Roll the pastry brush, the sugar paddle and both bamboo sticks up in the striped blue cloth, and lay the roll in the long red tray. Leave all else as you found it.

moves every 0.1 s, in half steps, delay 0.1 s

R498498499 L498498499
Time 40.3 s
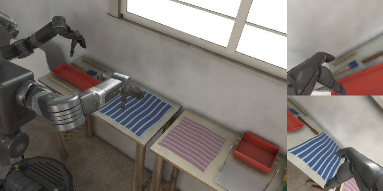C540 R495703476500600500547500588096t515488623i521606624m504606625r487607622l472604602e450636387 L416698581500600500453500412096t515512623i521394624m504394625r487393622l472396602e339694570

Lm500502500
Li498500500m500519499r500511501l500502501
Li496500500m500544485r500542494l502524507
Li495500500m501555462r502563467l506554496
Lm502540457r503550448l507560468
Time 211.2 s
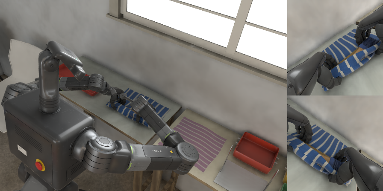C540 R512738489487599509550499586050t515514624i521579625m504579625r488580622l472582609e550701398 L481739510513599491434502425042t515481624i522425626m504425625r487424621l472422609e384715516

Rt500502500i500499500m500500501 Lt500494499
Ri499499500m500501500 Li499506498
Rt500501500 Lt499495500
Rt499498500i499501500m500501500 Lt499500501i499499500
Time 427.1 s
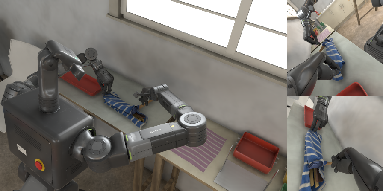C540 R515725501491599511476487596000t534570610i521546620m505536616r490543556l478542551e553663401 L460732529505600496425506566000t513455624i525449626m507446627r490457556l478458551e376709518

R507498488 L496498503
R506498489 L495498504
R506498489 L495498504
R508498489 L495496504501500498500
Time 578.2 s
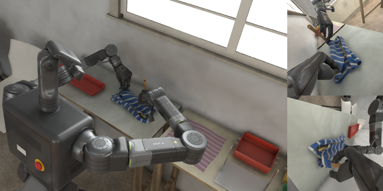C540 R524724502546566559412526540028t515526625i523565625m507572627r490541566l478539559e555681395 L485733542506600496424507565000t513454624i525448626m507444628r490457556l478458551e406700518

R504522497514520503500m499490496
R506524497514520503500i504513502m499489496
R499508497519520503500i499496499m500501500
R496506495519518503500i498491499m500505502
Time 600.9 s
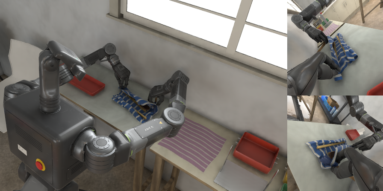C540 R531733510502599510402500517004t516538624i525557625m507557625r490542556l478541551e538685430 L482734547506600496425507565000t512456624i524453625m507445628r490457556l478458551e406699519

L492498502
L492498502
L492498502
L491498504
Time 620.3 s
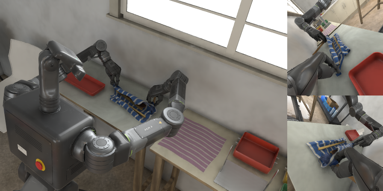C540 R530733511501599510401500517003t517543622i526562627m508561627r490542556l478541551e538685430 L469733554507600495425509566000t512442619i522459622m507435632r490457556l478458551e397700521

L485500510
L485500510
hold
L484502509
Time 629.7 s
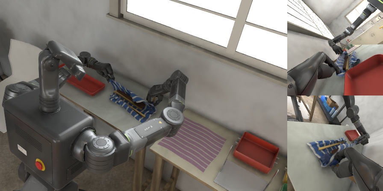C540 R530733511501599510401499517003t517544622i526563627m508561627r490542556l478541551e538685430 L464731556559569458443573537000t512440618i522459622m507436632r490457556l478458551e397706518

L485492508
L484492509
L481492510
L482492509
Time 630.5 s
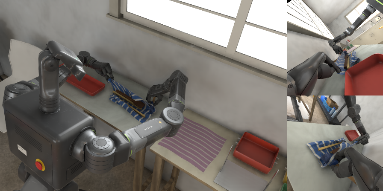C540 R529733511501599510402499517003t517544622i526563627m508561627r490542556l478541551e538685431 L462731558559568457443573538000t512440618i522458622m507435632r490457556l478458551e399703519

L477494508
L476492510
L478488507m497532481
L493492496i495512493
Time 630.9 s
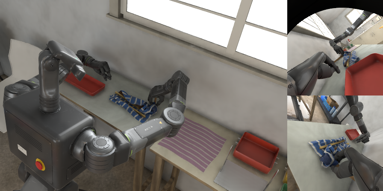C540 R532733510502599510402500518003t516542622i526560626m508560627r490542556l478541551e538685430 L459730560560569458442573537000t511440618i522459622m507440630r490457556l478458551e400699521

hold
Lt504517506i502491503m499510495r500500501l501501501
Lr500501504l501502504
Lt504506503i500497501m499514493r500502506l501502505
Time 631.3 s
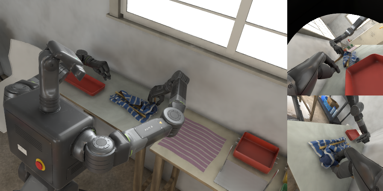C540 R531733510502599510402500517003t515542622i526559626m508560627r490542556l478541551e538685430 L459730560560569458442573537000t511443619i522456623m507441630r490457557l478459552e399698521

Lt507483490i497509495m498524486r500501503l501501503
Lt507476486i496513493m498524485r500500499l500499499
Lt506482490i497508496m498521488l500499498
Lt506481490m498522487r500499498l500499498
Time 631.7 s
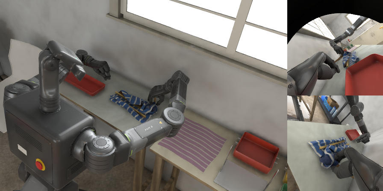C540 R531733510502599510402500517003t515542622i526559626m508560627r490542556l478541551e538685430 L459730560560569458442573537000t512446620i522457622m507443629r490459560l479460555e400698521

Lt507481489i498507496m498522487r500499498
Lt508480488i499509495m498523486l500500499
Lt508479488l500500499
Lt507480489i498506497m498522487
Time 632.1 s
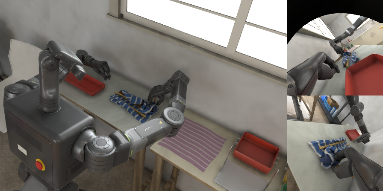C540 R531733510502599510402500517003t515542622i526559626m508560627r490542556l478541551e538685430 L459730560560569458442573537000t512446620i521458622m507443629r490458558l478459553e400698521

Lt506482490i498505498
Lt506482491m497521488
Lt506483491
Lt507484492m498520489
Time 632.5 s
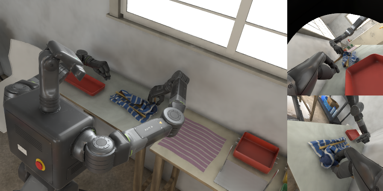C540 R531733510502599510402500517003t515542622i526559626m508560627r490542556l478541551e538685430 L459730560560569458442573537000t511446620i520456623m508443629r490458558l478459552e400698521

Lt507487493i501505497m497519489r500500501l501500501
Lt507484492i500507497m498520489
Lt508480489i499508496m499522487
Lt506483491i498505497m498520488r500500499
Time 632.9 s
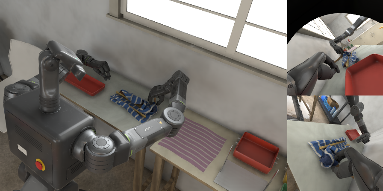C540 R531733510502599510402500517003t515542622i526559626m508560627r490542556l478541551e538685430 L459730560560569458442573537000t512447620i521457623m507443629r490458559l479459553e400698521

Lt506487494i499504498m498518490r500500499
Lt507482490i499506497m498521488
Lt508478487i499509495m498523486l500500499
Lt506484492i499506497m497520489
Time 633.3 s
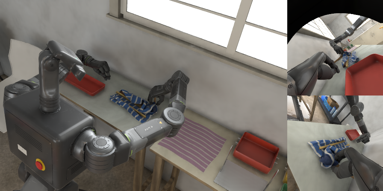C540 R531733510502599510402500517003t515542622i526559626m508560627r490542556l478541551e538685430 L459730560560569458442573537000t512447620i521457622m508443629r490458558l479459553e400698521

Lt506483491m497521488
Lt507482490i499506497
Lt507481490
Lt508479488i498507496m499523487
hold
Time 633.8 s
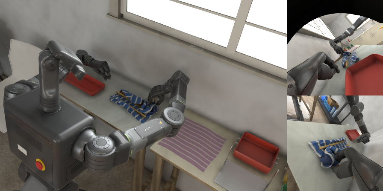C540 R531733510502599510402500517003t515542622i526559626m508560627r490542556l478541551e538685430 L459730560560569458442573537000t511447620i521458622m505443629r490458558l479459552e400698521

Lt507482491i498504498m499521488
Lt506484492i498501500
Lt506485493m498520489
Lt506487494i500503498m498518490r500500501l500500501
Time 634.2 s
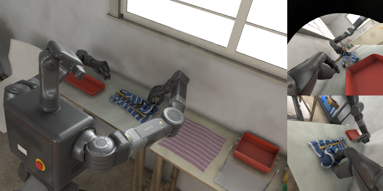C540 R531733510502599510402500517003t515542622i526559626m508560627r490542556l478541551e538685430 L459730560560569458442573537000t511447621i521457622m507443629r490458558l479459552e400698521

Lt505491496i500502499m498516491
Lt505493497m497515492
Lt504490495i499502499m496517491r500500501
Ll501500501
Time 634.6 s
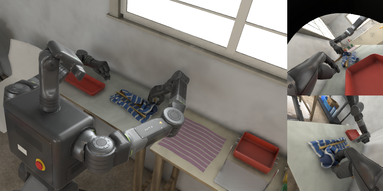C540 R531733510502599510402500517003t515542622i526559626m508560627r490542556l478541551e538685430 L459730560560569458442573537000t512447621i522456623m509442629r490458559l478459553e400698521

Lt506486492i499505497m498520489
Lt508478488i498508496m499523487r500500499l501500500
Lt509474484i497509495m501525485l500500499
Lt508474483r499499498l500500498
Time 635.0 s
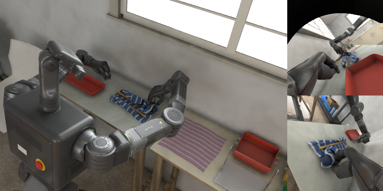C540 R531733510502599510402500517003t515542622i526559626m508560627r490542556l478541551e538685430 L459730560560569458442573537000t512447621i521459622m505443628r490458559l479459554e400698521

Lt506484492i499503499m499520489
Li499502499r500500499
Lr500501500
Lt505487493i499503498m499518490r500501501l500500501
Lt506485492
Lt505486493
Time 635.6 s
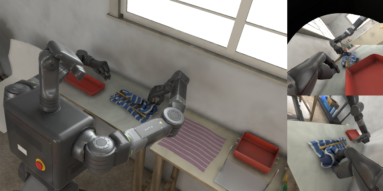C540 R531733510502599510402500517003t515542622i526559626m508560627r490542556l478541551e538685430 L459730560560569458442573537000t512447621i521458622m507443628r490458558l479459552e400698521

Lt505485492i499504498m495519489
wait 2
Lt504486493i499503499m494519490
hold
Lt503488495i499502499m494518491
Lt503493497i499500500m495515492r500500501
Lt504487493i498503498m497519490l501500501
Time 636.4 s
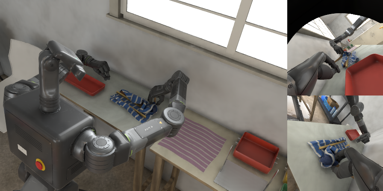C540 R531733510502599510402500517003t515542622i526559626m508560627r490542556l478541551e538685430 L459730560560568458442573537000t513447621i522457622m508443629r490458559l478459553e400698521

Lt506480488i498506496m502520488
Lt504486493i499504498m497517491r500500499l501500500
Lt504485493m496518490r500500499
Lt507475485i497506497m500524486l500500499
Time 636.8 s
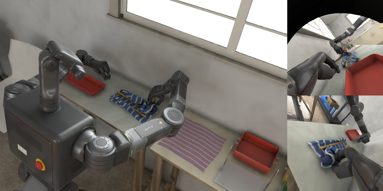C540 R531733510502599510402500517003t515542622i526559626m508560627r490542556l478541551e538685430 L459730560560569458442573537000t513447621i523459621m504444628r490458559l479459554e400698521

Lt506475483i495511494r500499498l500499499
Lt506479486i496512493m500509494l500499498
Lt504486491i498510495m500503498
Lt503488493i497508497m500503499l500501500
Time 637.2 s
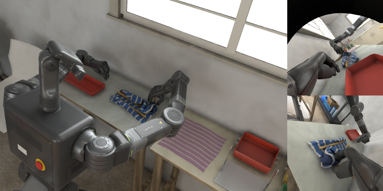C540 R531733510502599510402500517003t515542622i526559626m508560627r490542556l478541551e538685430 L459730560560569458442573537000t515441618i523456623m505460619r490457557l479459552e400698521

Lt504483490i497511495m500504498l500500501
Lt506480487i498513493m500505497l500500501
Lt504491495i497508496m500501500
Li497506497r500500501
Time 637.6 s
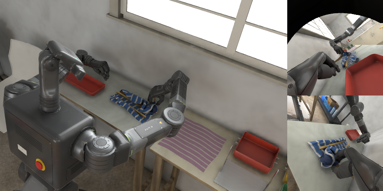C540 R531733510502599510402500517003t515542622i526559626m508560627r490542556l478541551e538685430 L459730560560569458442573537000t514441618i523456623m505460620r490457557l478459552e400698521

Lt504488492i497509495m500503498
Lt505486492m500504498
Lt505484490i497511494m500504497
Lt505483489i497511494m500505497r500500499
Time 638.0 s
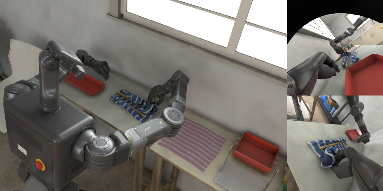C540 R531733510502599510402500517003t515542622i526559626m508560627r490542556l478541551e538685430 L459730560560569458442573537000t514441618i522455623m505460619r490457558l478459553e400698521

Lt504486491i497510495m500504497l500500499
Lt504486491
hold
Lt505484489i497511494m500505497
Li496512494
Lt505483489m500506497
Lr500500499
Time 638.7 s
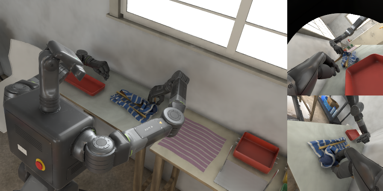C540 R531733510502599510402500517003t515542622i526559626m508560627r490542556l478541551e538685430 L459730560560569458442573537000t514439617i523456623m505460619r490458557l478459552e400698521

Lt504488493i496509496m500504498
Lt503490494i496507496m500503498r499500500l501500500
Lt503493496i496506497m500501499r500500501l501500501
Lt503493496r500500502
Lt505486491i498512494m500505497r500500501
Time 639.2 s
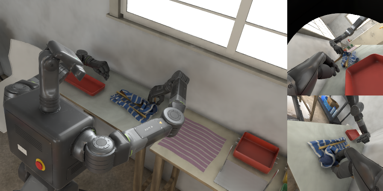C540 R531733510502599510402500517003t515542622i526559626m508560627r490542556l478541551e538685430 L459730560560569458442573537000t514439617i522454624m505460619r490458557l478459552e400698521

hold
Lm500504497r500500499
Lt504488492i497510495m500504498l500500499
Lt505487492
hold
Lt503490494i496506497m500503498
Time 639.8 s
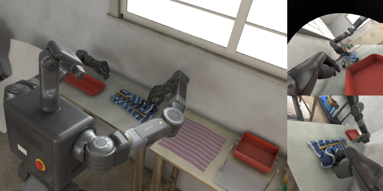C540 R531733510502599510402500517003t515542622i526559626m508560627r490542556l478541551e538685430 L459730560560569458442573537000t516438617i524456623m505460620r490458557l478459552e400698521

Lt502492495m500502498l500500501
hold
Lt503491494i496508496m500503498
Lt503488492i496510495m500504498l501500500
Lt503487492m500505498
Lt504487491i496511494m500505497
Lt506485490i498513493l500500499
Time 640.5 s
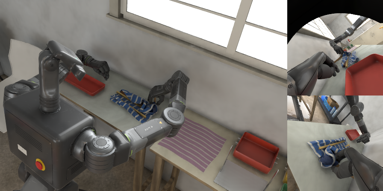C540 R531733510502599510402500517003t515542622i526559626m508560627r490542556l478541551e538685430 L459730560560569458442573537000t513438617i520455623m505461618r490458557l479459552e400698521

Lt505487491i498512494m500503498
Li497510495
Lt504488492i497509495
Li497511494
Lt505485490i497513493m499504498
Lt506483488i497513493m499505497r500499499
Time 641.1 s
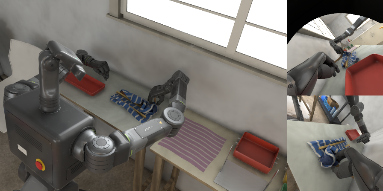C540 R531733510502599510402500517003t515542622i526559626m508560627r490542556l478541551e538685430 L459730560560569458442573537000t514437616i522456623m505462618r490458557l478459552e400698521

Lt505486491i497511494m500504498
Lt503492495i497509496m500501500
Lt503491495r499500500
Li497509495m500501499r500500501
Lt503495497i497508496m500499500r500501501l501500501
Lt503496497i497507496
Lt503493495i497508496m500501499
Lt504488492i496511494m500504498
Lt504486491
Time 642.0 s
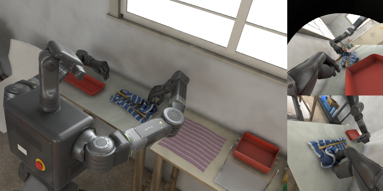C540 R531733510502599510402500517003t515542622i526559626m508560627r490542556l478541551e538685430 L459730560560569458442573537000t516436615i524457622m505461618r490458558l479459552e400698521

Lt503488492i495508496r500499499l500500499
Li496510495
Lt504491495i496508496m500503499
Lt503493496i496507497m500502499
Lt503495497i496506497m500501499l500500501
Lt502500500i496504498m500498501r500501501
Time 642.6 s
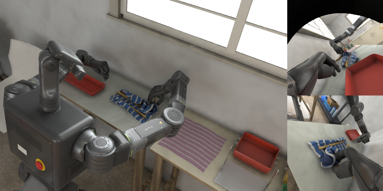C540 R531733510502599510402500517003t515542622i526559626m508560627r490542556l478541551e538685430 L459730560560569458442573537000t515436615i525456623m505461619r490457557l478459551e400698521

Lt502499499
Lt503494496i497509495m500501499
Lt504492495i497511495m500502499
Lt504490493i496511494m500503498
Lt504491494i496510495
Lt504492495i497510495m500502499
Lt504491494m500503498r500499499
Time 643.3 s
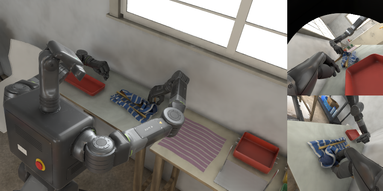C540 R531733510502599510402500517003t515542622i526559626m508560627r490542556l478541551e538685430 L459730560560569458442573537000t515435615i523457623m505462618r490458558l478459552e400698521

hold
Lt505490493i498512493
Lt506489493i498513493l500500499
Lt506488492m499504498
Lt506486490i497512493m499505497
Lt505490493i497511494m500503498r499500499
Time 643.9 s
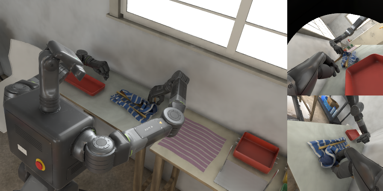C540 R531733510502599510402500517003t515542622i526559626m508560627r490542556l478541551e538685430 L459730560560569458442573537000t514435614i522456622m505462618r490457557l478459552e400698521

Lt504494496i498508496m500501499r499500500
Lt504492495i497509496m500502499
Lt506487491i497512493m499504497
Li498514492m499505497
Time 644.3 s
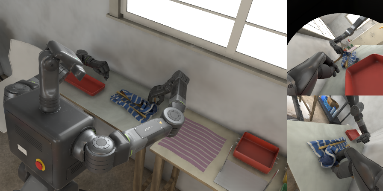C540 R531733510502599510402500517003t515542622i526559626m508560627r490542556l478541551e538685430 L459730560560569458442573537000t514435614i521456623m505462618r489457557l478459551e400698521

Lt504493495i497509495m500502499
Lt504493495
Lt504492495
Lt504490493i496509495m499503497
Lt504490494
Lt504491495i496508496m500503499
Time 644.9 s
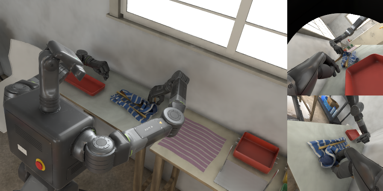C540 R531733510502599510402500517003t515542622i526559626m508560627r490542556l478541551e538685430 L459730560560569458442573537000t515434614i523457622m505462618r489457557l478459551e400698521

Lt503492495m500502500
Lt502497498i497506497m500500501
Lt501502501i497503498m500498501r500500501l501500501
Lm500498501r500501501l501500502
Lt502498499i496506498m500500499r500501501
Lt504491494i496510495m500503497
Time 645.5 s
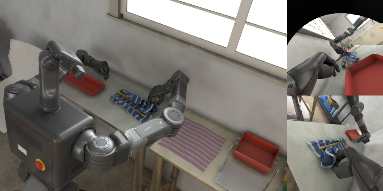C540 R531733510502599510402500517003t515542622i526559626m508560627r490542556l478541551e538685430 L459730560560569458442573537000t515434614i523456622m505461619r490458558l478459552e400698521

Lt504492495m500503498r500500499l500500499
Lt504494496i497511494m500501500l500500499
Lt504492494i497511494m500502499r500499499
Lt504491494
Lt505490493i496511494m499504497
Lt505488492i497513493m499505497r500500499l500500499
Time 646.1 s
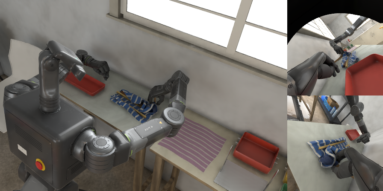C540 R531733510502599510402500517003t515542622i526559626m508560627r490542556l478541551e538685430 L459730560560569458442573537000t514433613i521456622m505462618r490457557l478459552e400698521

Lt505489493i497512494m499504498l500499499
Lt503493496i497509495m500501499
Lt503497498i498508496m500499500l501500500
Lt503498499m500499501r500500501l501501501
Lt503493495i496509495m500502499
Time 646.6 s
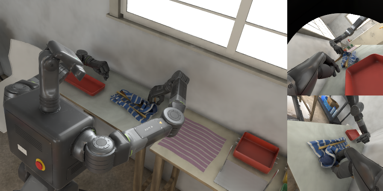C540 R531733510502599510402500517003t515542622i526559626m508560627r490542556l478541551e538685430 L459730560560569458442573537000t516433614i524456622m505462618r490458556l478458551e400698521

Lt501498498i496506497m500500501
Lt501500500i496505498m500499501l500500501
Lt502496497i496507497m500501499
Lt503494497i496509495
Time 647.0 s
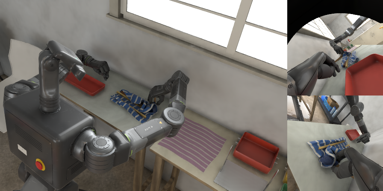C540 R531733510502599510402500517003t515542622i526559626m508560627r490542556l478541551e538685430 L459730560560569458442573537000t515434614i523455623m505462619r490458557l478459552e400698521

Lt504492495i496511494m500502498l501500500
Li495509495
Li496509495l500500499
Lt504491494i496511495m499503499r500500499
Li496509496m499502499
Lt503495497i496509496m500501500
